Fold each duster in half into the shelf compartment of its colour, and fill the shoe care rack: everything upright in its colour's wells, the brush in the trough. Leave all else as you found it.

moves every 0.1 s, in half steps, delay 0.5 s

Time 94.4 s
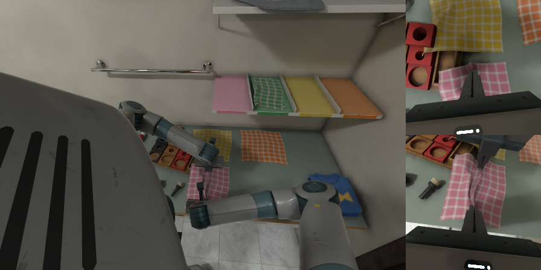C545 R498707350505582557600500491003e574624306 L504707393503593537600500491002e427613391

R505468497 L505468497
R509456499 L506454498
R512442500e517458508 L508444497
R515436497e520452508 L509436496
R514432496e517452508 L512432492499500496500
R514434493499500498500e519452507 L512430492498500494500
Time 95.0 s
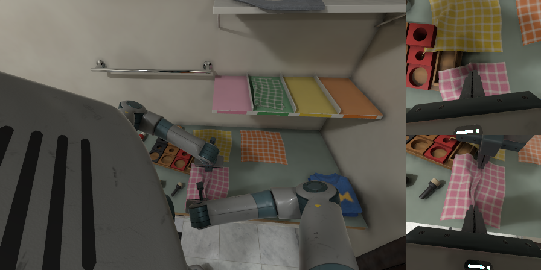C545 R498705349505582557600500491003e575622306 L504706393503593537600500491002e427612392

R517432493499500496500e517450508 L513430491498500489500
R519432492499500496500e516448506 L516430492498500487500
R521432491499500496500e518446505 L518432491500500486500
R521432491501502494500 L519432490499500484500
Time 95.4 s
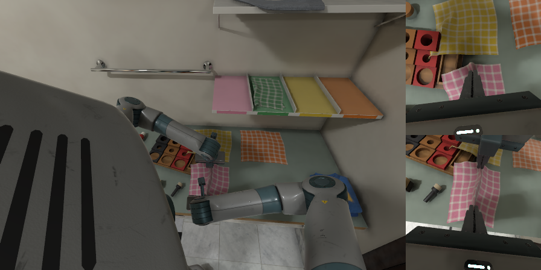C545 R500696350505582557600500491003e578615307 L506696393504593537600500490002e427607393

R519434490500500493500 L519430490499500484500e483470504
R521432488 L518430488497500485500e483470504
R521432488498500494500 L519430490499500484500e483468504
R523432487 L522432490499500484500
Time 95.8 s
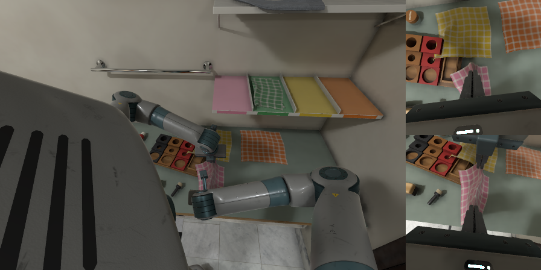C545 R503684349507582557600498491003e581606308 L508685392509593536599494491002e424601394

R526432488500502493500 L522432490500500481500
R527434490 L525432491498500479500
R527432490500500493500e522442493 L525434491497500478500
R527432490e519438490 L528434491496500476500
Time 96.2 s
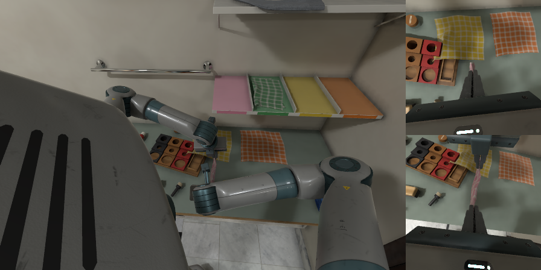C545 R507673347509582557599495491003e583598309 L511673391518592536598484491002e420596395

R528432489499500496500 L528434491497500478500
R530434487499500496500 L528432491499500477500
R531434489499500496500 L528432491499500477500
R532434491498500494500 L528432491498500475500e477484498
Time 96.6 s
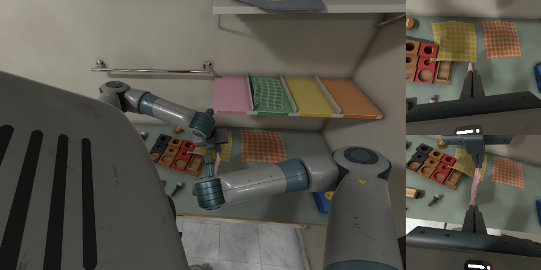C545 R511661346512582557599492491003e586589308 L515662389528589535596473491002e417592395

R529432493 L528432491498500475500
R526432492501500494500 L528432491497500478500
R525432491501500494500 L528432491497500478500
R527434490500500493500e516440477 L528432491497500478500
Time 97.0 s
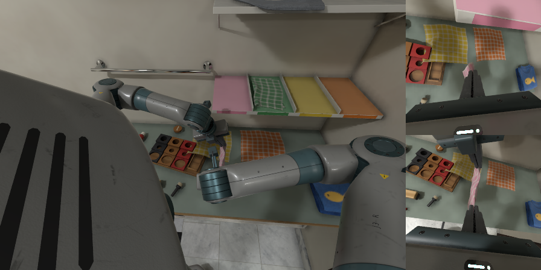C545 R516650344514581556599489491003e590578306 L520651389540585534591460492002e413590395

R528434491e516440473 L526434492499500477500
R527434494499502496500 L526434495499500477500
R524434493499502496500 L526432495499500477500
R524432496 L526432495497500478500
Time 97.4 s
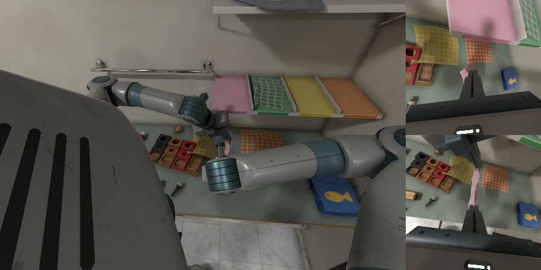C545 R521639343516581556599486491003e593569302 L525639388551579533585448492002e411587394

R523432499501500497500 L524430496498500479500e488488500
R522432500 L522430497498500479500e490486499
R522430500 L521430498498500479500e492484498
R522428500501500497500 L521430498498502479500
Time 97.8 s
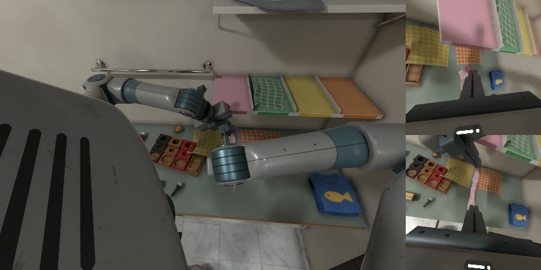C545 R525628343519581556598483491003e596559298 L529628387561572532577437493002e408586394

R521430498 L521430498498502479500
R521432498 L523430499498500479500
R522432497 L523430499498500479500
R525432498501500497500 L524430501498500479500
